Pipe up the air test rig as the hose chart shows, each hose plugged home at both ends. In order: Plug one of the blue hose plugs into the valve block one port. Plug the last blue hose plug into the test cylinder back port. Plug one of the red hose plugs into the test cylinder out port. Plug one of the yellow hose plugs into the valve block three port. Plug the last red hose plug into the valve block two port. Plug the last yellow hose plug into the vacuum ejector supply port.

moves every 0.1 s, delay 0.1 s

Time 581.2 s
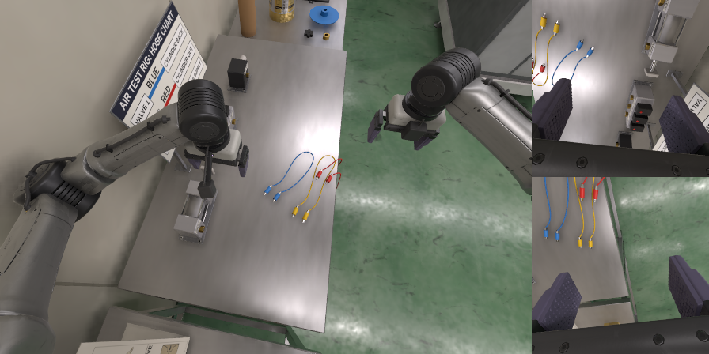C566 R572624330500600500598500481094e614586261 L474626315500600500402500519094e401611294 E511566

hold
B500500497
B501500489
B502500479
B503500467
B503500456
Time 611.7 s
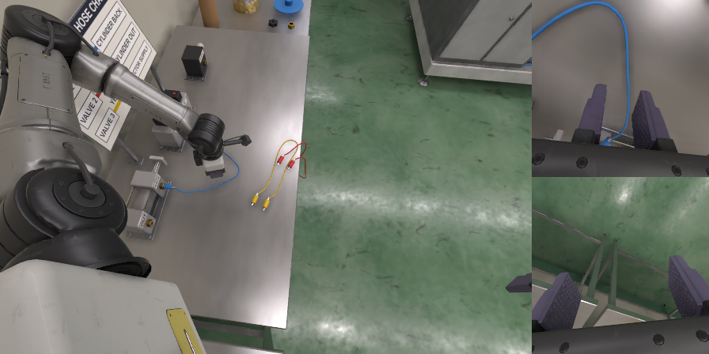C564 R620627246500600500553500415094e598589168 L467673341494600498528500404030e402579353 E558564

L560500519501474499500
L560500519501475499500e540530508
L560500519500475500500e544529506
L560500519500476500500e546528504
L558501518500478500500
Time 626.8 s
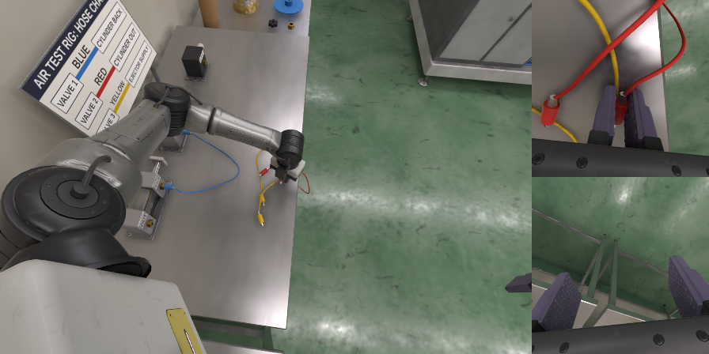C564 R622625244500600500552500415094e600586166 L520692343500600500584500445014e445615350 E558564

hold
L500494499498500501500
L499485499496501503500
L496472500496508503500
L492465500498515501500
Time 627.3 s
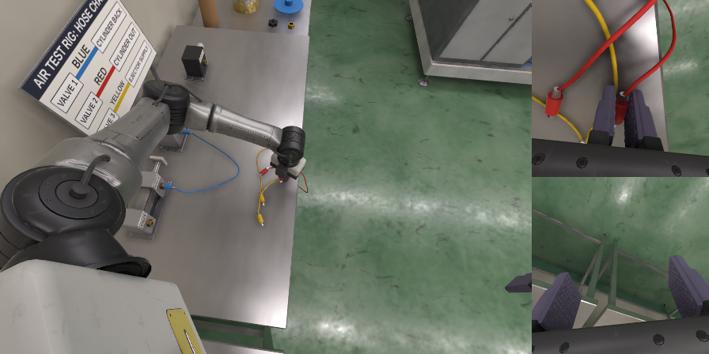C564 R620627246500600500553500415094e598589168 L518691344497600497583500444014e443616352 E558564

L489470499500515500500
L488482499500511500500
L493493499
L497497500
L500499500
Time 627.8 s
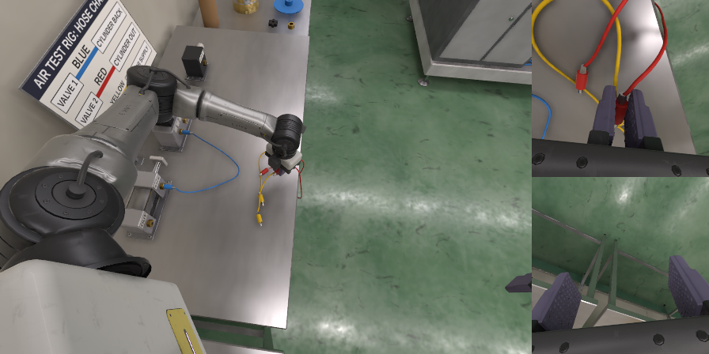C564 R620627246500600500553500415094e598589168 L514680344496600496571500429014e438609356 E558564

hold
hold
hold
hold
hold
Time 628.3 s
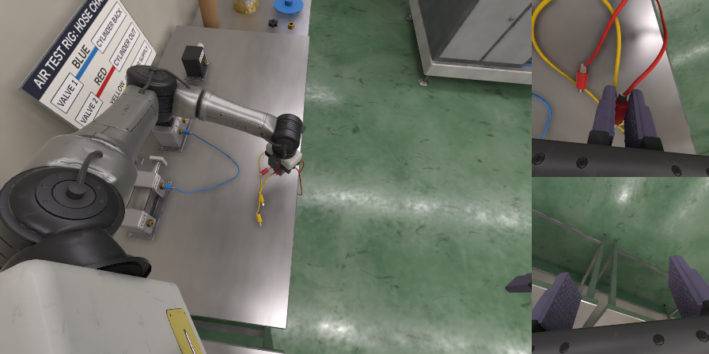C564 R620627246500600500553500415094e598589168 L514680344496600496571500429014e438609356 E558564

hold
hold
hold
hold
hold
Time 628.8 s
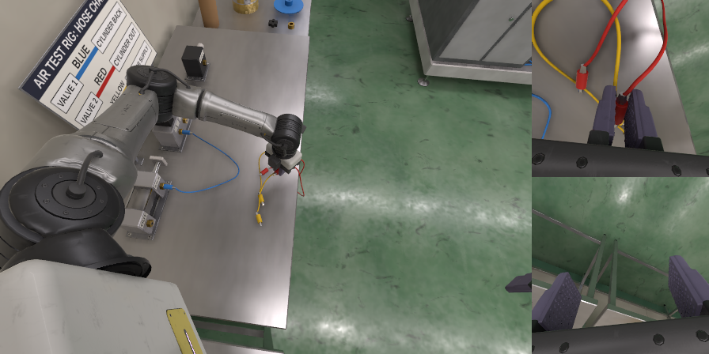C564 R620627246500600500553500415094e598589167 L514680344496600496571500429014e438609356 E558564

hold
hold
hold
hold
hold
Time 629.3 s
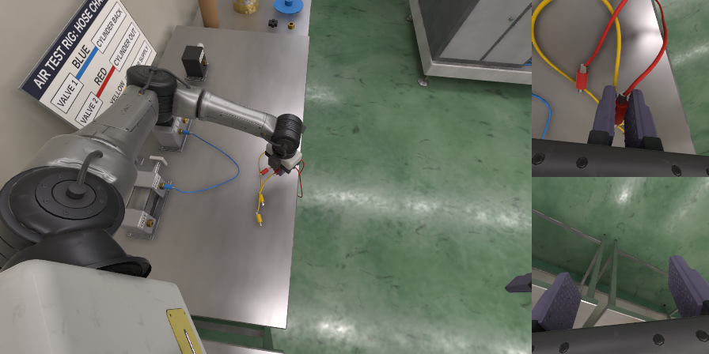C564 R620627246500600500553500415094e598589167 L514680344496600496571500429014e438609356 E558564

hold
hold
R494502503502499498460
R487504507503498496460
R473509513502495496460
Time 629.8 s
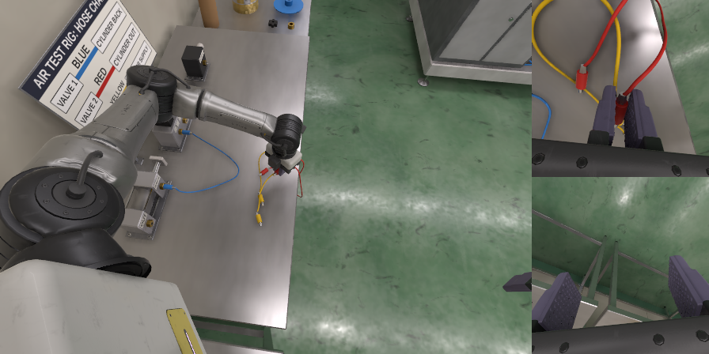C564 R619628247502600502553500415094e598589167 L514680344496600496571500429014e438609356 E558564

R461512519501492498500
R449516524500489500500
R444518526500486500460
R440519527500484500460
R440519527500482501468e494513530
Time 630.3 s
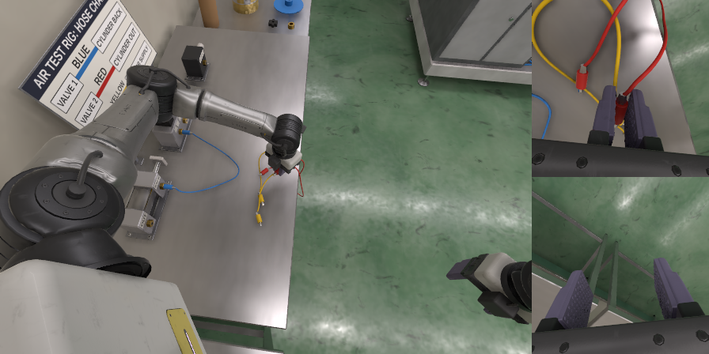C564 R596635258505600503568500426062e597595173 L514680344496600496571500429014e438609356 E558564

R440518527500481501500e493511533
R441518527500481500500 L500500500e501496502
R441519527500480500500
R441519527500479501500
R441518527500479501500
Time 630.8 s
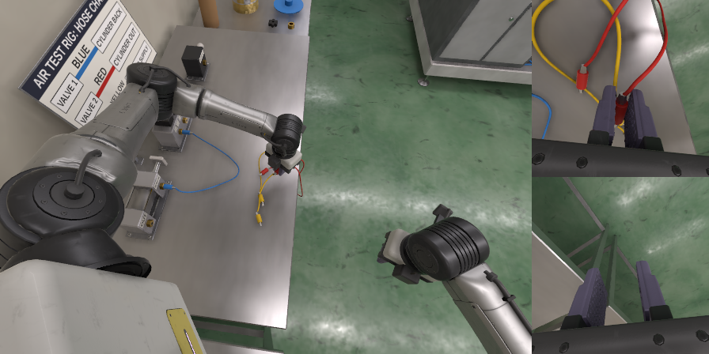C564 R566644272503600504588499453034e593602191 L513680344496600497571500429014e438608356 E558564

R440518527500479500500
R441518527501479500500
R441519527501479500500
R441520527500480500500
R442521527500481500500e466508543
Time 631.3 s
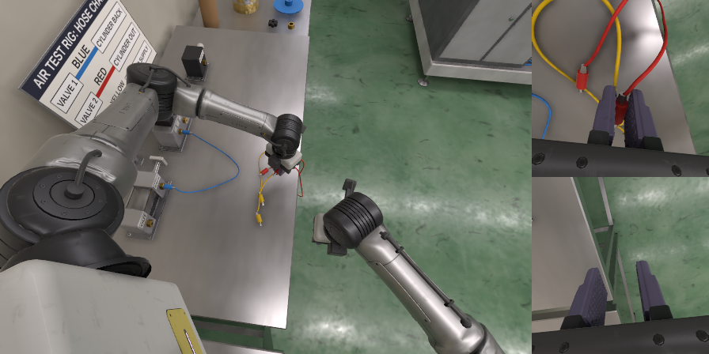C564 R537652284501600505599500489034e583606210 L515677342496600496571500429014e440606354 E558564

R442522527500483501500
R444523527500484501500
R449524525500486500500
R456523522501489500500
R467521518501492500500
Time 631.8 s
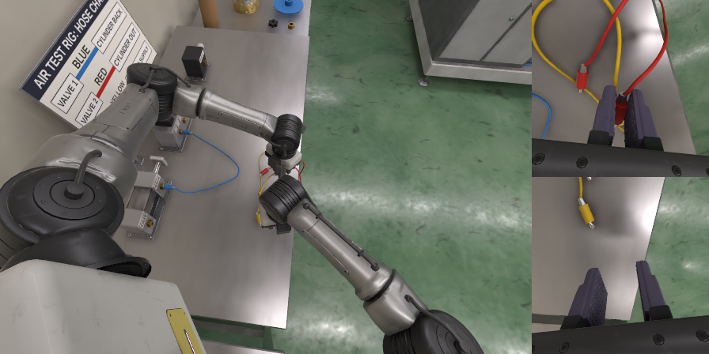C564 R507666299499600504598500518034e562614233 L513680344496600496571500429014e438608356 E558564

R476519514501494500500
R485515509
R491510505500498500500
R497505503
hold
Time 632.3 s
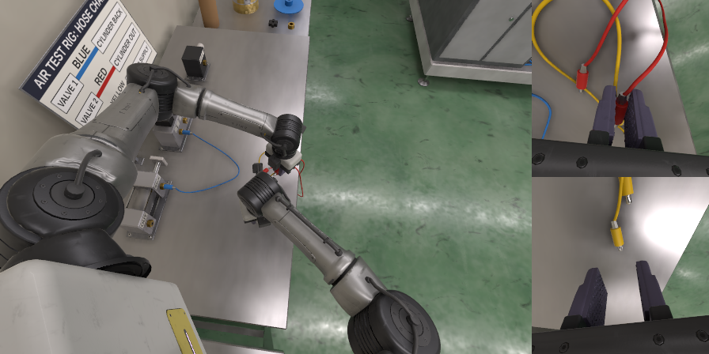C564 R498674305499600505597500525034e550618239 L514680344496600496571500429014e438608356 E558564

hold
hold
R500507501 L500500501498496502500
R499516504 L500500501496490504500
R498529506 L500501502492483506500
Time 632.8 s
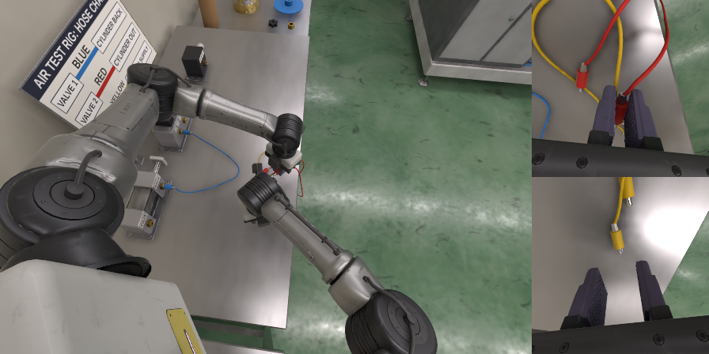C564 R497676305499600505597500525034e549618240 L514680344495600494573500432014e438608356 E558564

R498537507500499500500 L499501503490477507500
R499538505e485511500 L499501503488474507500
R500531503500499500486 L499501502488475506500
R501522501 L499501502489480504500
R500514500501500500466 L499500502492486503500
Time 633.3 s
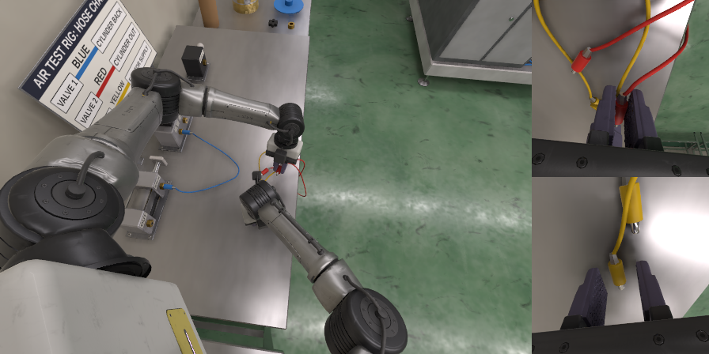C564 R497692308499600504596500527034e541623240 L513680346490596473594500467014e440610355 E558564

L499500501496492501500
hold
hold
R500500500
hold
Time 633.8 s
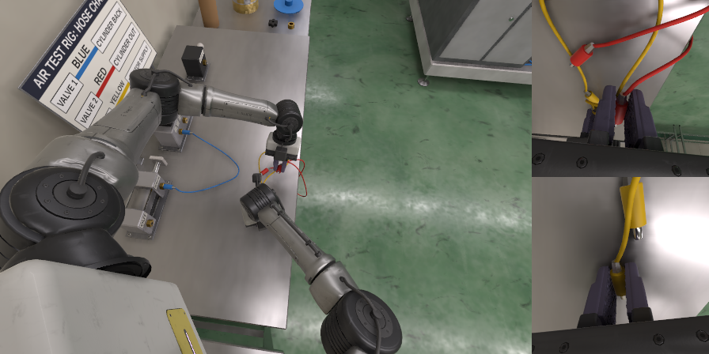C564 R497695308499600505596500527014e540625239 L513680346492594467597500476014e439611355 E558564

hold
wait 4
R501499498499501500500
R501498496499503500500
R502498495500504500500
R502500495500504500500
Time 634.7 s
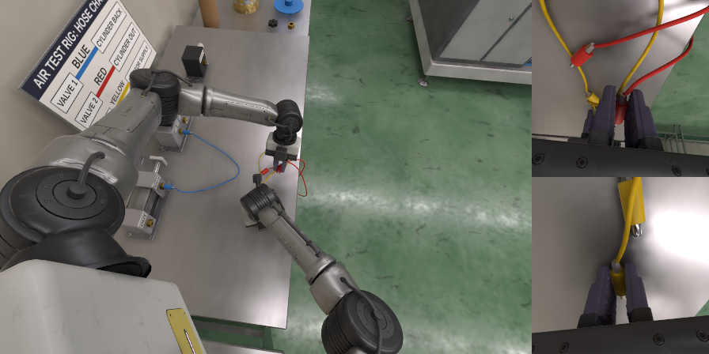C564 R497694307499600505597500525014e540625239 L513680346492594467597500476014e439611355 E558564

R503500495500505500500
R502500495500505500500
R502500494500504500500
R502500494500504500500
R503500494499504500500
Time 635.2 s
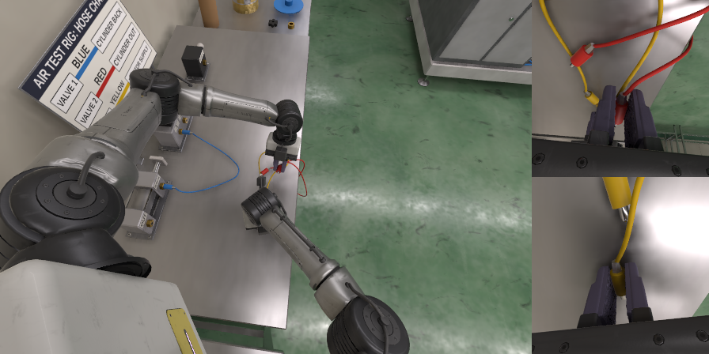C564 R498694304499600505599500517014e543626237 L513680346492594467597500476014e439611355 E558564

R502500494499504500500
R501500494500504500500
R501501494500505500500
R503501494500505500500
R503500495500504500500
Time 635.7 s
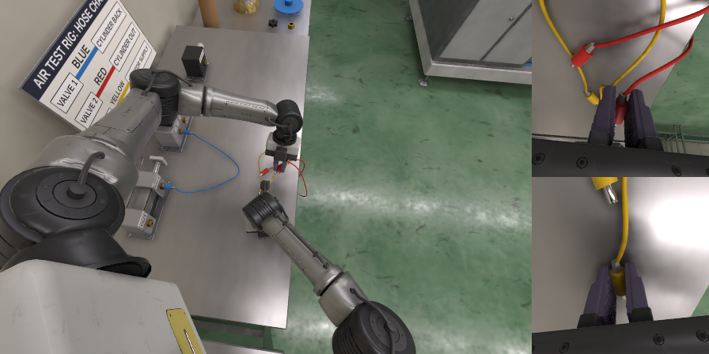C564 R499694301500600505600500509014e545627235 L513680346492594467597500476014e439611355 E558564

R502500495500504500500
R501500495500504500500
R502500494500505500500
R503500494500505500500
R502500494500504500500
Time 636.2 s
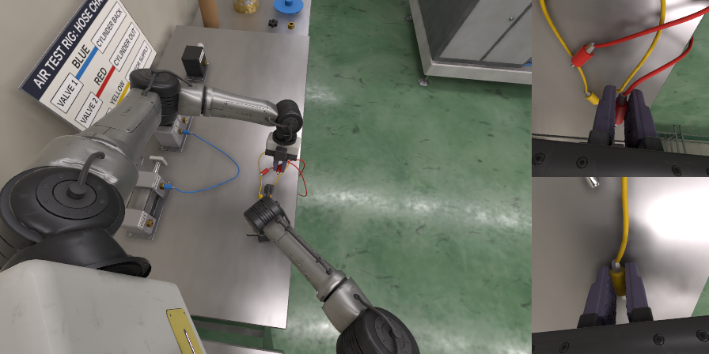C564 R500694299500600505600500501014e547629232 L513680346492594467597500476014e439611355 E558564

R502500495500504500500
R502500495500504500500
R503500495500504500500
R502500494500504500500
R502500494500505500500
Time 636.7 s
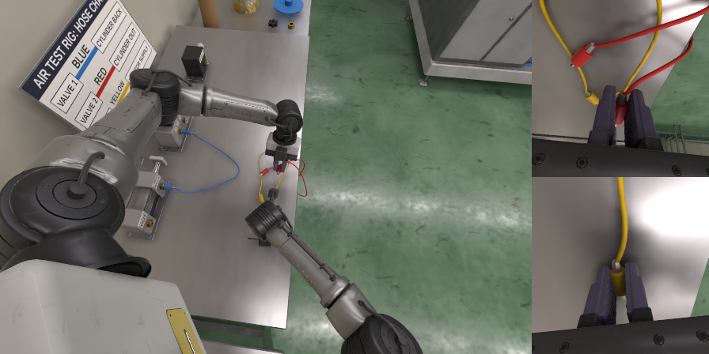C564 R501694296500600505600500494014e549630230 L513680346492594467597500476014e439611355 E558564

R502499495500505500500e505499497
R502500495500504500500
R502500496500503500500
hold
hold
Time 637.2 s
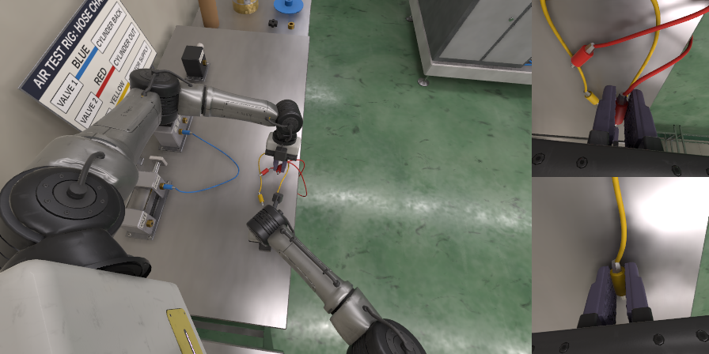C564 R504692291501600505599500486014e553628226 L515678344492594467597500476014e441608353 E558564

hold
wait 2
R500501500 L498499499
R500502500500500500520 L496497499501500500500
L491495498502500500500
L487493496503501500500
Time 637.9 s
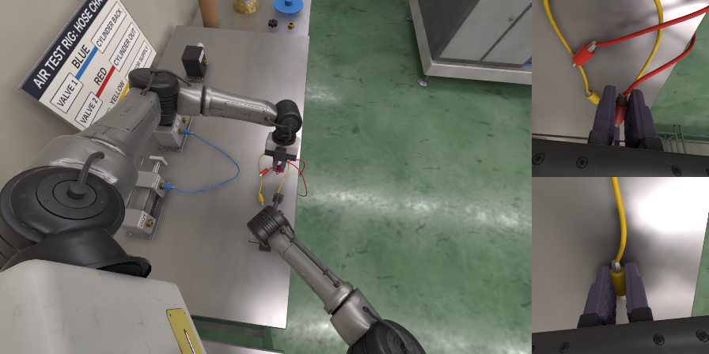C564 R502695293501600505599500486014e551631227 L512680346492594467597500476014e438610355 E558564

L483493495504504499500
L481494494505508498500
L480496494506512498500
R500499500 L480497494506514498500
R500493500 L481498495505514498500
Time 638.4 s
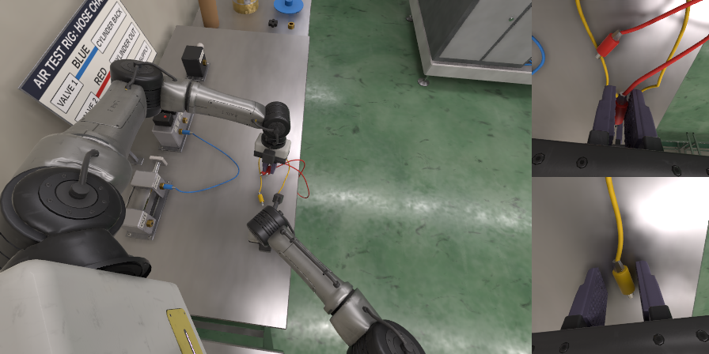C564 R502695293501600505599500486034e551631227 L504677343491597476594500466014e430605356 E558564

R501483500 L482498495505515498500
R503468499500501500500 L483499495506515497500
R509457496500503500500 L484499495506516497500
R523454489500505500500 L484500496505516497500
R538459482500507500500e538481481 L485500496504515497500
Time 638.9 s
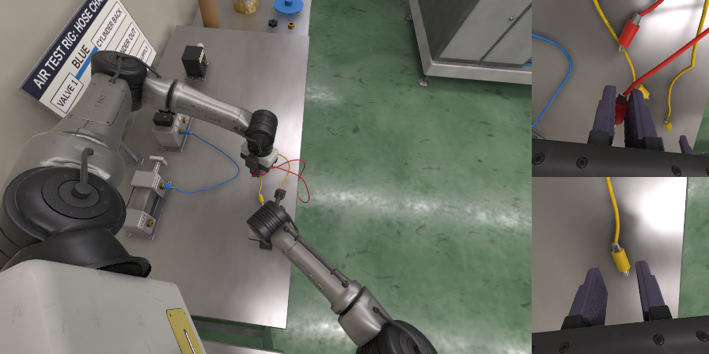C564 R505680290501600505599500484034e557624226 L496674339491599488582500442014e425598355 E558564

R550468476500509500500e543482471 L486500495503515497500
R555476473500511500500 L485500494503516497500
R557481471499512500500 L484500494502516497500
R557483471499512500500 L483500495501515498500
R557483472499512500500 L483500495500515499500
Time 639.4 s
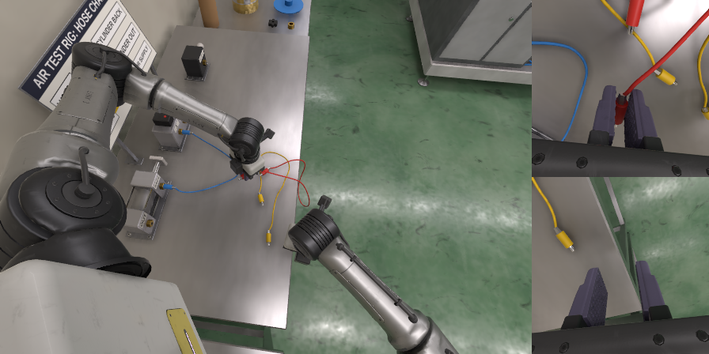C564 R529664279501600506595500469034e577617210 L488674336495600496562500422014e418594354 E558564

R557483472500512500500 L483500494500515500500
R556483472500511500500e526480457 L482500493500515500500
R555484473500509500500e522480458 L481500493500514501500
R548485477499507500500 L482500494500512501500
R539488481499506500500 L484500495500509500500
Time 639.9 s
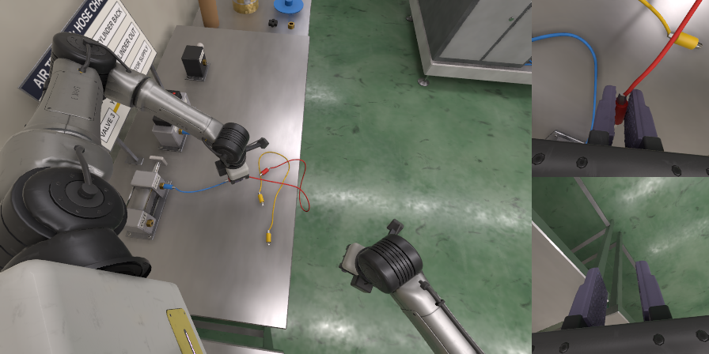C564 R556658266502600505587501451034e589611189 L478676335495600498540500408014e411591355 E558564

R527492487 L488500496500506500500
R517495492500502499500 L492500498500504500500
R508498496 L497500499
hold
hold
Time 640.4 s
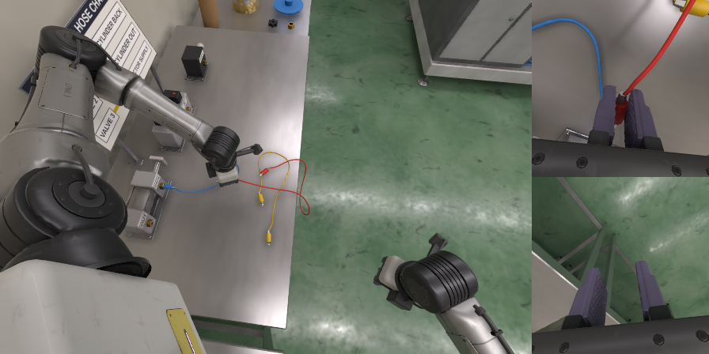C564 R569654260503600504584500446034e593607180 L472676333494600499530500405014e408588355 E558564

hold
hold
B497497500
B489487500
B479475500
B472466500
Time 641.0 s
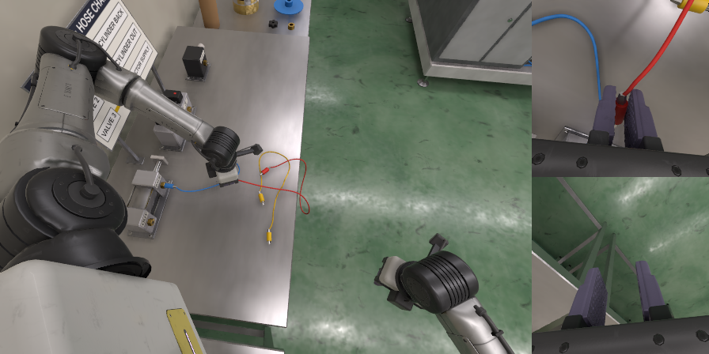C564 R569654259503600505584500446034e593607179 L472676332494600499530501405014e408588354 E558564

B472466500
B478473500
B489487500
L500498504
hold
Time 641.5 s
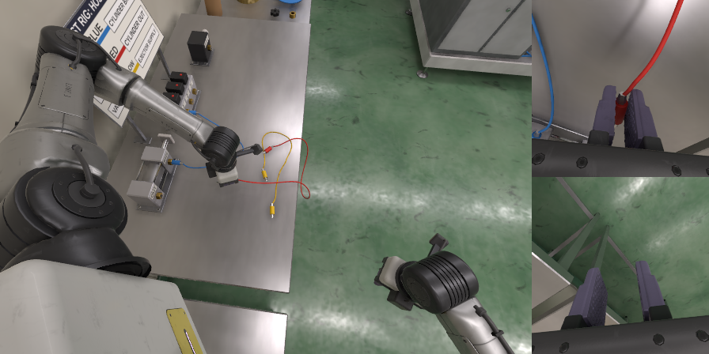C564 R565650259503600504584500446034e589602180 L468672332494600499530500405014e403584354 E558564

hold
hold
hold
hold
L494500498
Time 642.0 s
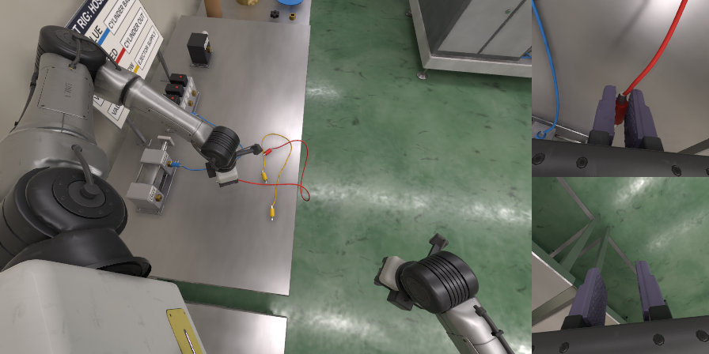C564 R562651257503600504584500446034e586603178 L465673330494600499531500405014e400584351 E558564

L486500493500501500500
L473500487500505500500
L462500483500510499500
L452502479500517500500
L448503478499523500500
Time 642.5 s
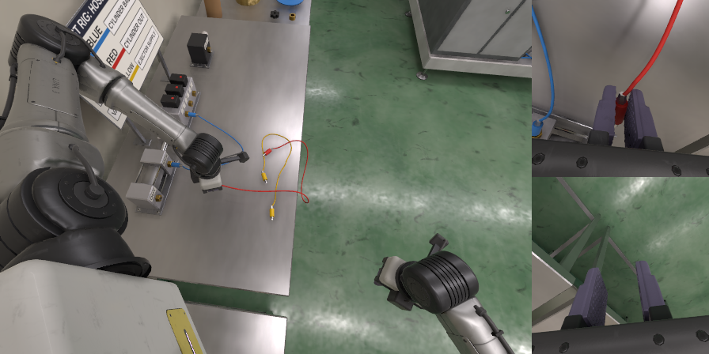C564 R562651257503600504584500446034e586603178 L452673325495600500521501402014e395579350 E558564

L451507482499523500500
L456512488499519500500
L465514494500513500500
L473514498500507500500
L483511501500503501500
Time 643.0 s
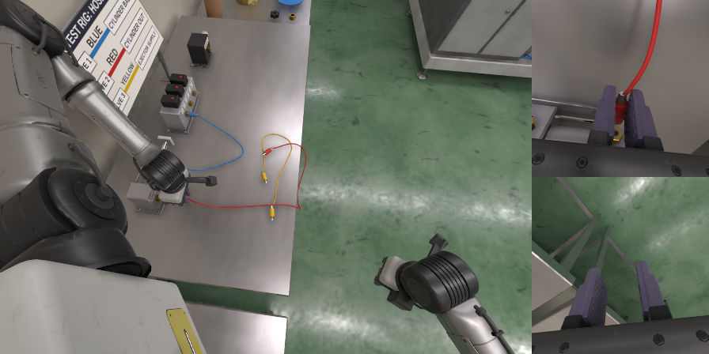C564 R562651257503600504584500446034e586603178 L430678318495600500489500401014e389569347 E558564

L490507501
L496503500500500500500
hold
hold
L500500501
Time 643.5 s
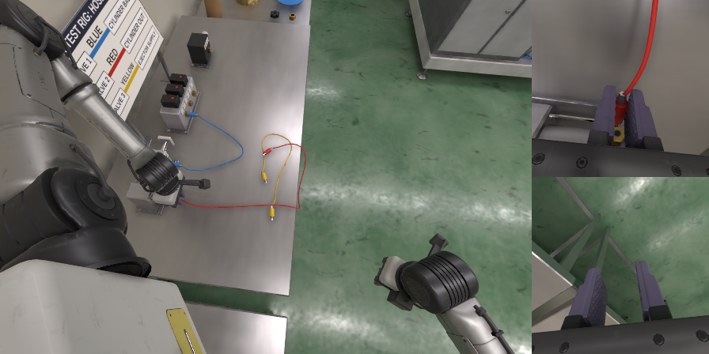C564 R562651257503600504584500446034e586603178 L426680318495600500487500401014e389569347 E558564

L499500500
L495500498500500497500
L490500497500500495500
L488500498500500496500
L489500500
L491499501
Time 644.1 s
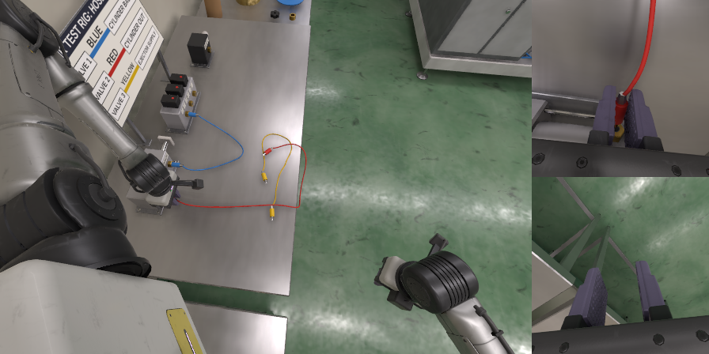C564 R562651257503600504584500446034e586603178 L423681317500600501487500401014e388567347 E558564

L491499501
L488499502e495494497
L485499503e490494494
L482498503e488493492
L478498503e487493491
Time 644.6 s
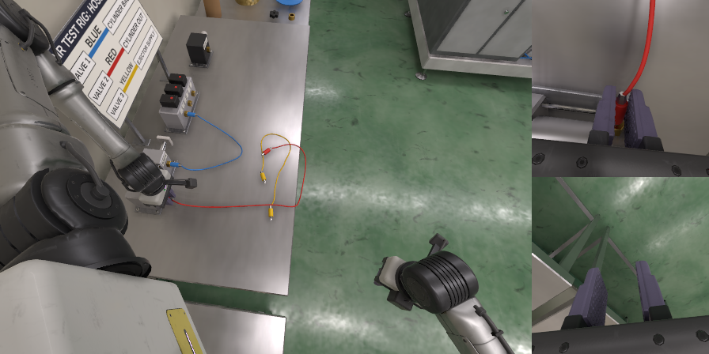C564 R563650257503600504584500446034e586603178 L420680317502600500487500401014e385564345 E558564

L477498503e491495493
Le495496496
L486499502
L492500502
L497500501
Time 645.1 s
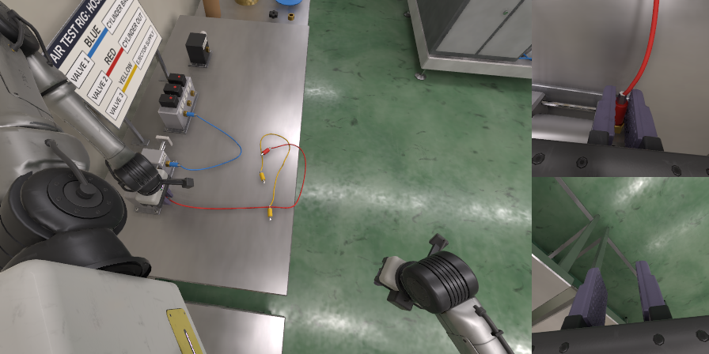C564 R563651257503600504584499446034e585603178 L418680318503600500487500401014e382564343 E558564

L502501501
L503500500
L503500500
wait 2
L502500500500500499517
L501500500
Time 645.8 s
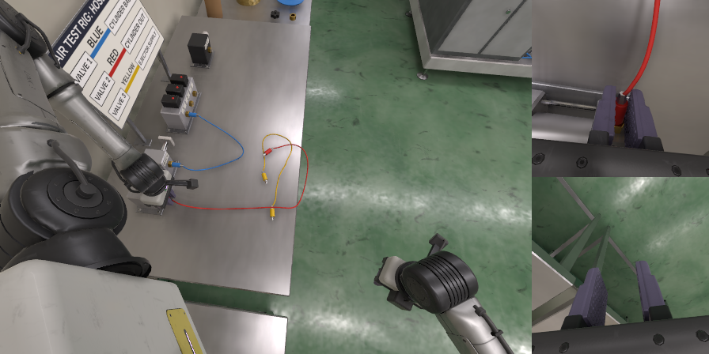C564 R569650260503600504585500447034e594603181 L426680320499600501488500401014e391565347 E558564

hold
hold
hold
L500500501
hold
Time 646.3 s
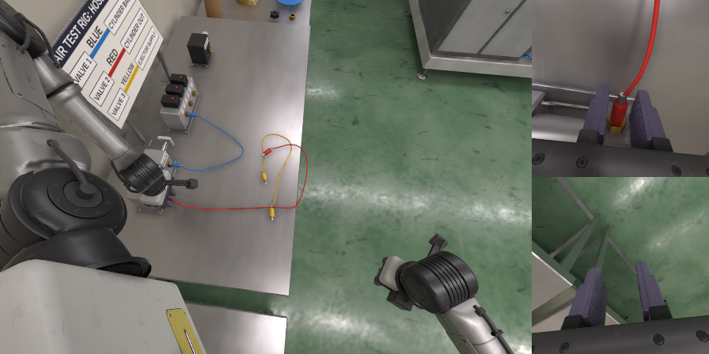C564 R562651257503600504584500446034e586603178 L420681318500600501488501401030e384566344 E558564

L499500500
hold
hold
hold
L501494500500500503500
L505486500500500505500
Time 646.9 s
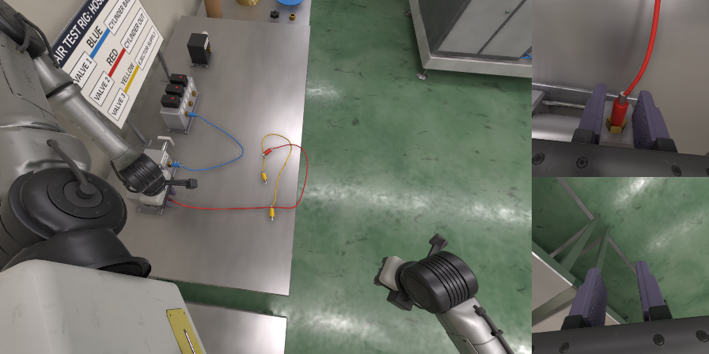C564 R562651257503600504584500446034e586603178 L419681318500600501488501401031e384566344 E558564

L517479504500496504500
L530476508500489502500
L542482514500479501500
L550490518500470500500
L552496520500463500500
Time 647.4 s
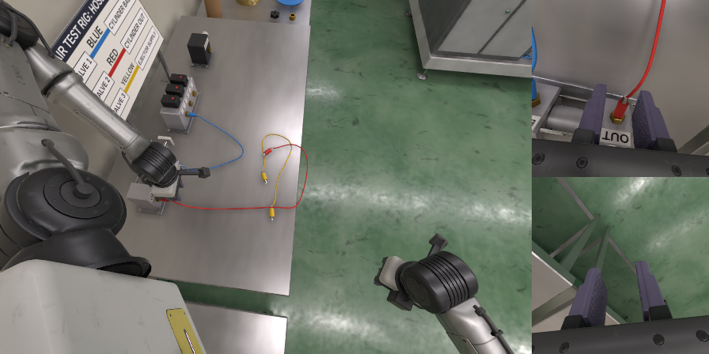C564 R562651257503600504584500446034e586603178 L430671321494600500503500400031e384564344 E558564

L550499519500460500500
L548500518500459500500
L547500518501459500500
L546500518501459500500
L546500518501459499500
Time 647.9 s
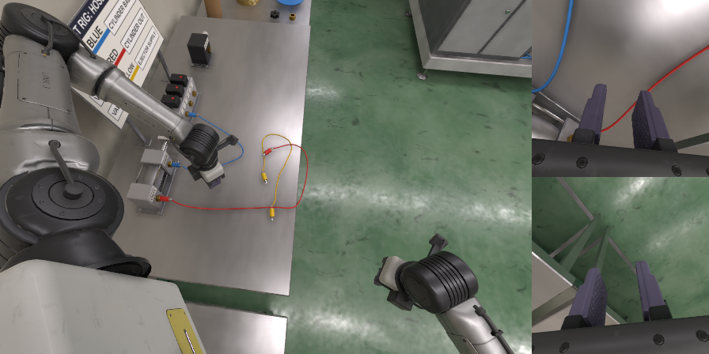C564 R562651257503600504584500446034e586603178 L456670331496600496566500425031e394575350 E558564

L547500519500459499500
L548500519500460500500e532517510
L546500518500465500500
L543500517501471500500
L535500514500478500500
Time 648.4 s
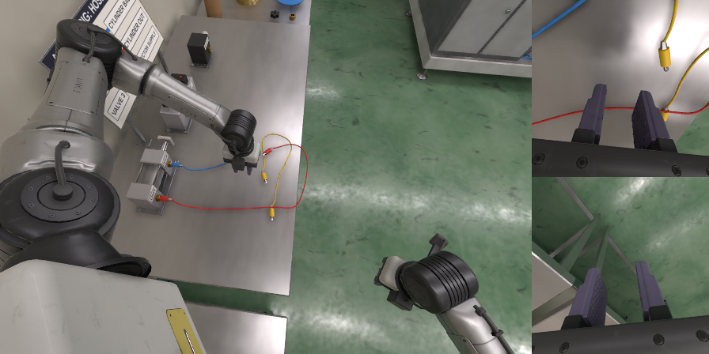C564 R562650257503600504584500446034e586603178 L480670340499600495599500486031e409584355 E558564

L529500511500484500500
L520500508500490500500
L512500505501494500500
L505500503
hold
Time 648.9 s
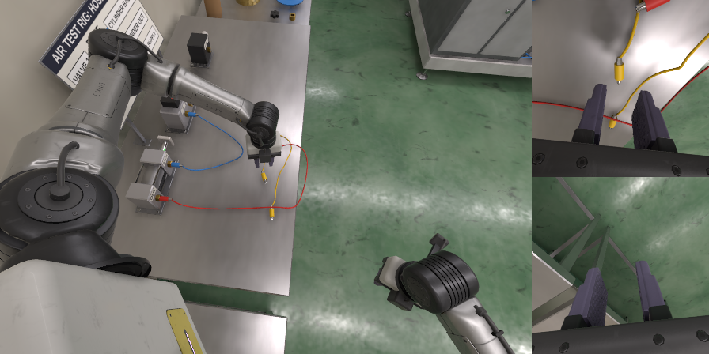C564 R562650257503600504584500446034e586603178 L493670345500600495599500513031e419589357 E558564

hold
hold
L499508500500499500500
L498517500500496500500
L496529499499491500500
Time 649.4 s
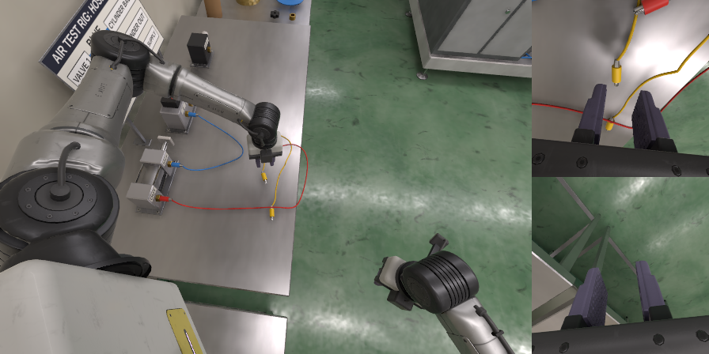C564 R562650257503600504584500446034e586603178 L493672346500600495599500514031e420590357 E558564

L496537500500488499500
L496538500500490499500
L498533500500495500488
L500522500500498500500e507509498
L501513500e506505499
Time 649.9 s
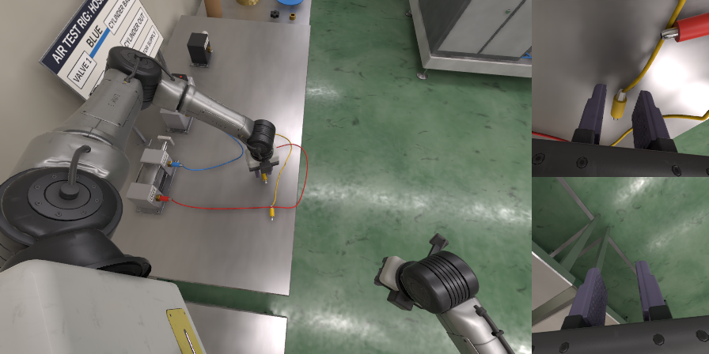C564 R562650257503600504584500446034e586603178 L492689346501600494596500528030e422597355 E558564

L500506501e503501500
hold
L500500500
L501499500500500500481
hold
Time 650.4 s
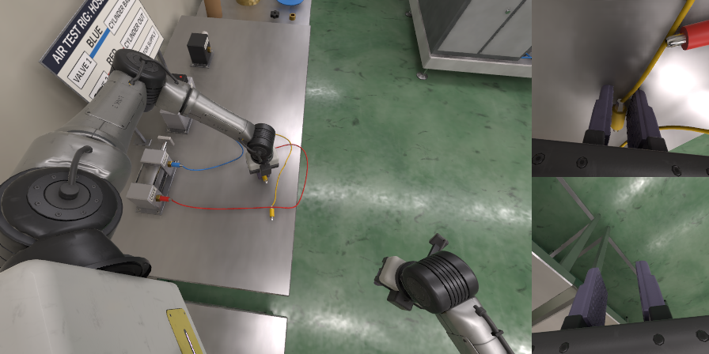C564 R562651257503600504584500446034e586603178 L492692346502600495596500528015e424599355 E558564

L500500500
hold
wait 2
L496494501
L489487503500501500500
L479478510500507500500
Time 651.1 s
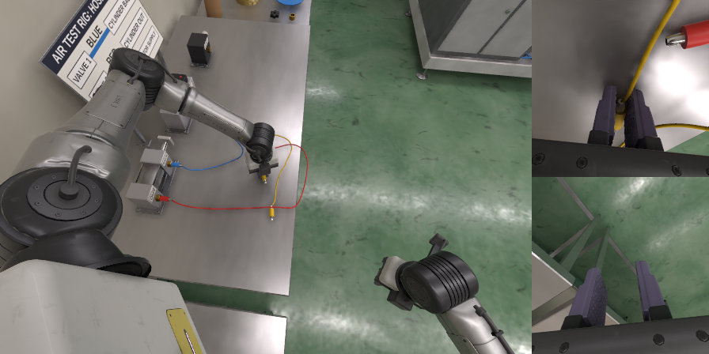C564 R562651257503600504584500446034e586603178 L491690346502600495596500528014e423598355 E558564

L471471519500514500500
L465468530500523500500
L464470538500530500500
L467477546500536500500
L472485550500539500500
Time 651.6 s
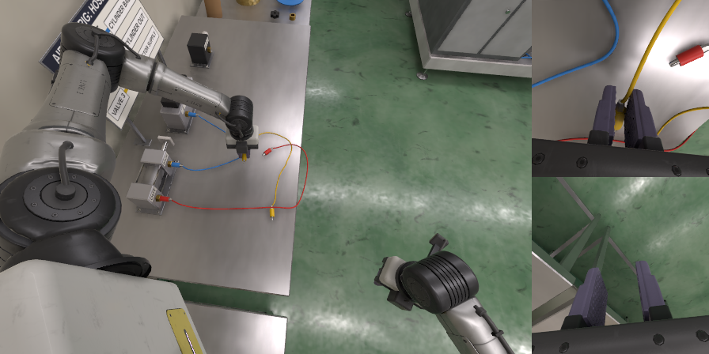C564 R562651257503600504584500446034e586603178 L475676359500600495600500492014e409585355 E558564

L477492553500540501500
L480496554500541500500
L482498555500542500500
L482499555501542500500
L483500555501541500500
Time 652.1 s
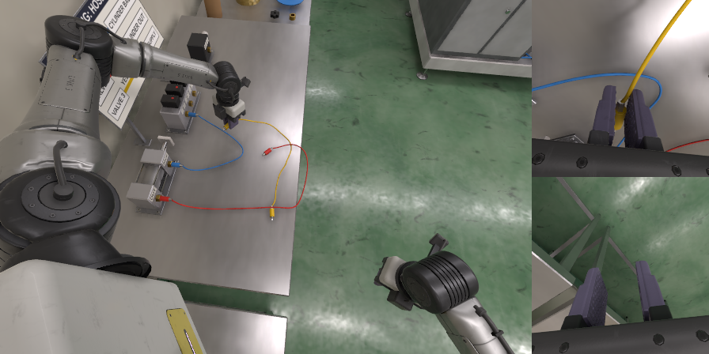C564 R562651257503600504584500446034e586603178 L464673387496600496570499429014e406581354 E558564

L483501555501540500500
L482501556500539500500e522509505
L480503556500537500500
L477507550501531500500
L474514539501525500500
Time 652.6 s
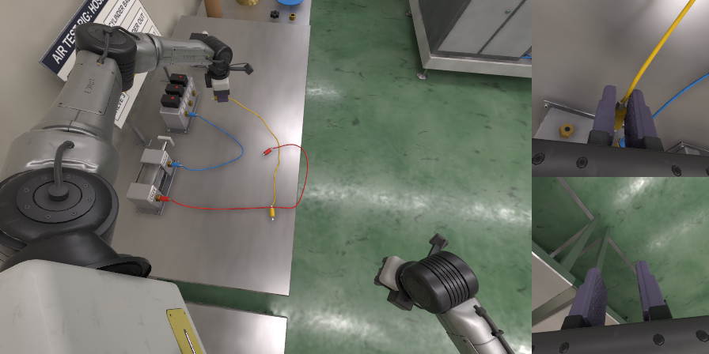C564 R562650258503600504584500446034e586603178 L454673415495600499510499401014e415586356 E558564

L474518525501518500500
L477519514501512500500
L483516507
L490510503
L496505501
